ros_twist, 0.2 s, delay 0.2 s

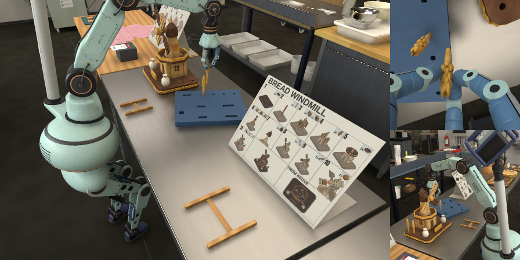R 469 -255 159, 0 0 -100, 97 26 0, 9, tips 0 -25 146, 7 2 148, -5 2 148. Base. Camera -423 -1042 690, 56 56 -61, 70 -71 0

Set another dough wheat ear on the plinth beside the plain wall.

twist: {linear: {x: 0.028, y: 0.201, z: -0.023}, angular: {x: 0.01, y: -0.02, z: -0.19}}
gripper: {position: 0.000}
thumb: {thumb_x: 0.000, thumb_y: 0.000, thumb_z: 0.000}
index: {index_x: 0.000, index_y: 0.000, index_z: 0.000}
middle: {middle_x: 0.000, middle_y: 0.000, middle_z: 0.000}
cmd_vel: {linear: {x: 0.000, y: 0.000}, angular: {z: 0.00}}
